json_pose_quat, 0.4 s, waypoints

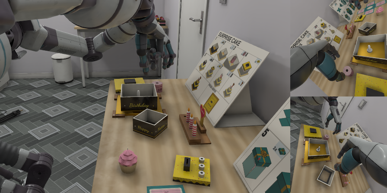R 620 -130 997, 1 1 -100, 65 76 1, 13, tips 21 35 153, 23 82 155, 9 54 93. L 707 173 919, 0 0 -100, -60 80 0, 70, tips 22 -13 153, 30 -103 155, 6 -103 155. Base. Camera 487 -912 1239, 14 91 -40, 99 -15 0
{"right": {"position": [0.620, -0.130, 0.997], "rotation": [0.001, 0.347, 0.938, 0.004], "gripper": 0.013, "thumb": [0.021, 0.035, 0.153], "index": [0.023, 0.082, 0.155], "middle": [0.009, 0.054, 0.093]}, "left": {"position": [0.707, 0.173, 0.919], "rotation": [0.002, -0.318, 0.948, 0.001], "gripper": 0.070, "thumb": [0.022, -0.013, 0.153], "index": [0.030, -0.103, 0.155], "middle": [0.006, -0.103, 0.155]}, "base": [0.000, 0.000, 0.000]}

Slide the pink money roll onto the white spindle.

{"right": {"position": [0.625, -0.181, 1.024], "rotation": [-0.001, 0.362, 0.932, -0.002], "thumb": [0.022, 0.035, 0.153], "index": [0.023, 0.081, 0.155], "middle": [0.008, 0.054, 0.093]}, "left": {"position": [0.703, 0.171, 0.852], "rotation": [0.002, -0.302, 0.953, 0.001], "gripper": 0.069, "thumb": [0.022, -0.012, 0.153], "index": [0.030, -0.104, 0.155], "middle": [0.006, -0.103, 0.154]}}
